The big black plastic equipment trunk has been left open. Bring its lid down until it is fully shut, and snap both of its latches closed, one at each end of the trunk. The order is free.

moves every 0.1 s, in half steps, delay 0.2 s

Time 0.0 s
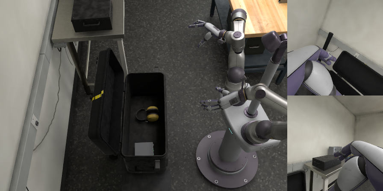C556 R557809561424564512466446578106t516488636i528615637m505616638r482616634 L568821462437550559567498574106t517512636i528385637m505384638r482384634

hold
R486504501500504492500 L482500497500498504500
R466514501501512482500 L456502494500494510500
R448522502499516474500 L431504489501490516500
R436528503495516470500 L417506488503490518500
R428532505491514470500 L409508486503494518500
R420536507487512473500 L405508486503496520500
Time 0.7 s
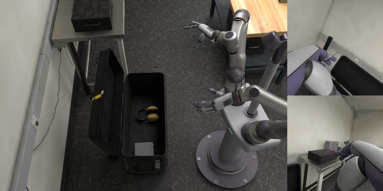C556 R547814562439577518465454582106t516488636i528615637m505616638r482616634 L554821460429543556563504577106t517512636i528385637m505384638r482384634

R414540510483510475500 L405512488505498518500
R408544512481508477500 L403516488507502514500
R407546514479506481500 L401518488507506512500
R409546514477504487500 L403520488506508508500
R407546516478502491500 L403526488508510506500
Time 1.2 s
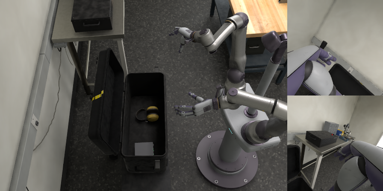C556 R526825564460591510464474590106t516488636i528615637m506616638r482616634 L530824457425531558563510577106t517512636i528385637m506384638r482384634

R409548520478502493500 L405530488508510502500
R411548522478502497500 L407534490508512498500
R409548522480500499500 L405536488508512496500
R411548524480500503500 L407540488506512494500
R411548528480500505500 L411544488506510492500
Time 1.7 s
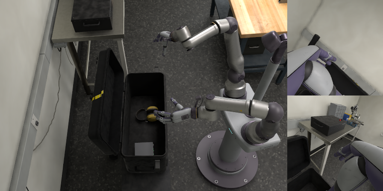C556 R501838568467594491465497594106t516488636i528615637m506616638r482616634 L504832455432526568572506570106t517512636i528385637m505384638r482384634

R413548530482498507500 L413546486506508490500
R413548532484498509500 L413550484503506488500
R413548536484500511500 L415552482503506486500
R418548538485500513500 L419552481501502486500
R418550540487500515500 L421556479499498484500
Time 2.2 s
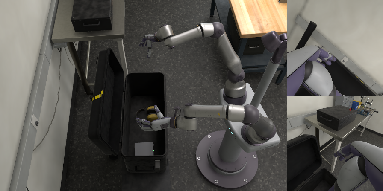C556 R475853577463589473464513592106t516488636i528615637m505616638r482616634 L478846451443530576578494562106t517512636i528385637m505384638r482384634

R418550542487500515500 L421558479499496484500
R422550543489500517500 L423558475497492486500
R424550547491500518500 L425558471495490486500
R428548549491500518500 L431556473495488488500
R432548549491502518500 L435554471496486490500
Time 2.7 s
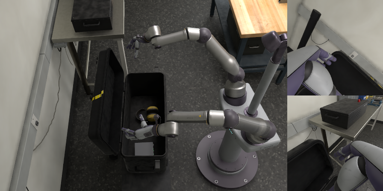C556 R453866588452579462461519590106t516488636i528615637m506616638r482616634 L457862445445540574575483564106t517512636i528385637m506384638r482384634

R440542545495502518500 L443548472494484492500
R448536540497502518500 L449542474494484494500
R458532538497502516500 L455536480496484496500
R465528532497502514500 L463530484496484498500
R475518523498502510500 L473522487496488500500
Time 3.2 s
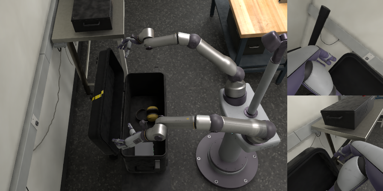C556 R438876599441570459459518589106t516488636i528615637m505616638r482616634 L444875438441547565565481574106t517512636i528385637m505384638r482384634

R488508511
hold
hold
R494502498500502502500 L498500500500498500500
R470510497504506508500 L494500506494492498500
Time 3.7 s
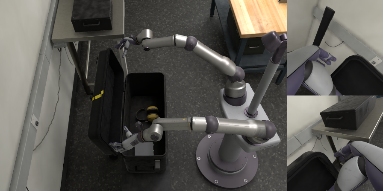C556 R434879603437566459459517590106t516488636i528615637m505616638r482616634 L439878436436549560560482578106t517512636i528385637m505384638r482384634

R444522494509510514500 L493500514490484496500
R437524487507508516500 L491500516490484498500
R447518482503504516500 L492500510492488500500
R463512482499498512500
R481506479494492508500 L498498500500498500500
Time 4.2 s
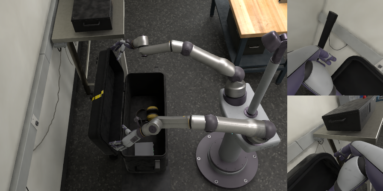C556 R423883601429561465462509592106t516488636i528615637m505616638r482616634 L438879438432554550551486585106t517512636i528385637m506384638r482384634

R491498472
R497498468498496498500
R511492470498494494500i499494502 L500500500
R527484475496490490500i499490504
R545474480495490486500i498484506
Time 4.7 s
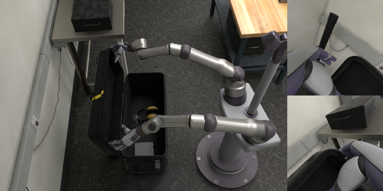C556 R420884597428558461460511591106t516488636i529624633m506617638r482617634 L437878439431554548550487586106t517512636i528385637m506384638r482384634

R559468483495490484500i498481508m500494501r500496501
R570468489489484488500i498478508m500492501r501495501 L504498504502502498500
R576470493484476493500i497476508m500490501r501494502 L511496512504506496500
R580474493484474493500i497475508m500488502r501494502 L531488519508514492500
R580478491486476491500i497475507m500486502 L551482520513520485500
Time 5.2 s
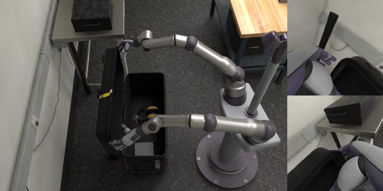C556 R435879597438560449453523585106t516488636i529624633m505623637r482618633 L438878439432554549550486585106t517512636i528385637m505384638r482384634

R572482491485478489500i498477506m500485502 L561484515517524485500
R566486489485478489500i498477506m500484502r500499500 L564492509519528487500
R570490487485478487500i498477506m500482502r500501500 L570494501519526485500m500504501
R579496485485478487500i498476506m500480502r500503499 L578496501517524479500i500504501m500507501
R589506480485480487500i498476506m500478502 L586502502513518471500i499506502m500509502
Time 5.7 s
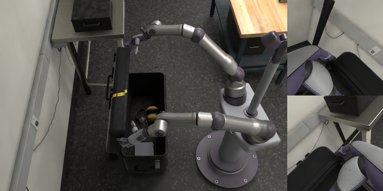C556 R455875599453557432442539572106t516488636i529618636m505624636r483613635 L452875442449552568563468571106t517512636i529381636m506378637r482384634

R595514476487482487500m500477502 L592512504509514470500i499509503m500511502
R599526474489486488500i498477505m500476502 L596528506505512476500i499511504m500512502
R599538470491486488500m500475502 L598542508505510482500i499513505m500513502
R593550468491486488500m500475502 L595552512505508484500i498514505m500514502
R589560468491488488500m500475502 L589562514505508486500i498516506m500515502
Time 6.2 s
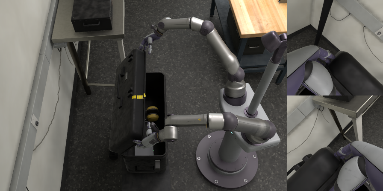C556 R479881601465556425443550565106t516488636i528615637m505621636r482616634 L477879441468555577561449561106t517512636i529377634m505378637r482384634

R581570466490488490500i498477505 L581570517505508484500i498518506m500516502
R573576465490488492500m500475502 L573572519505508482500i498519506m500517502
R564582463490488492500m500474502 L563578519507510480500i498521507m500517502r500504501
R554584464m500473502 L555580518509510480500i498523507r500505501
R541580466490486494500i497475506m500488501 L541576518509510482500i497525507m500517502r500504501
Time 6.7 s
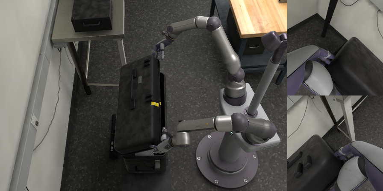C556 R503901601470558424446556563106t517488636i529617637m505611638r482616634 L500899440478556580554439558106t517512636i529377634m506381637r482382633

R531570467m500489501 L531568521507508484500i497526508r500501500
R523558467490488496500i497474506m500491501 L523558521505508486500i497528508m500516502r500499500
R515550467m500492501 L519550521505508488500i497529508
R511544468m500494501 L515546523508508490500i497530507m500515501
R509540468490486498500i497474506m500495501 L511542524508508492500i497530507
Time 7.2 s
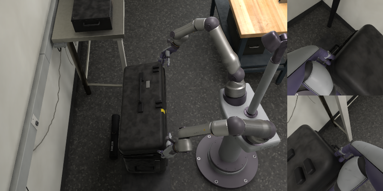C556 R510917601472558424448558563106t517488636i529617637m506610638r482616634 L506914439485557580547433557106t517512636i529379635m505385638r482385634

R507536474m500497501 L511538518508508492500m500513501
R503532478i497473506m500498501 L509534514
R501518478m500499500 L507522514i497530507m500511501
Rm500502500 L505508516506506496500m500510501
Rm500504499 Lm500508501
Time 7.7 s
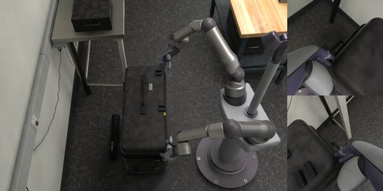C556 R512927601474558423448559562106t517488636i528614637m505608640r482616634 L508923439488557581544430556106t517512636i529380635m505388638r482384634

Rm500507499 Lm500505501
Ri498476505 Lm500504501
R501506474m500504499 L505508518m500503501
R499512474 L505516518m500502501
R499516472 L505520520m500500501
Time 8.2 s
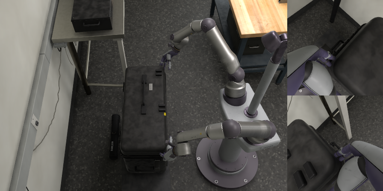C556 R512927602474558423448559562106t517488636i528614638m506614638r482616634 L508923439489558581544430556106t517512636i529381636m506390639r482384634

R501518470i498479504 L505522520i497527506m500498500
R503518468 L505522522m500496500
R503516468i498482503 Lm500495499
Ri498484503 Lm500495499
hold
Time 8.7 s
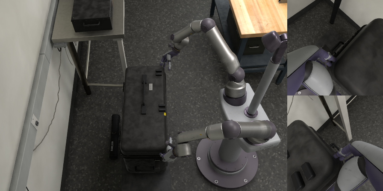C556 R512928602472559424447557563106t517488636i528610639m506616638r482616634 L508924438487558580545431557106t517512636i528387638m506389639r482384634

Ri499486503 L509516526i498522504
R501506486486488495500i499487503 L508512510510508498500
R501494512484486497500i499488503 L507504484510510504500i498522504
R498488542486486501500i499489502 L506498456510510510500i498521504
R497486568488490505500i499494501 L503496432511506514500i499514503
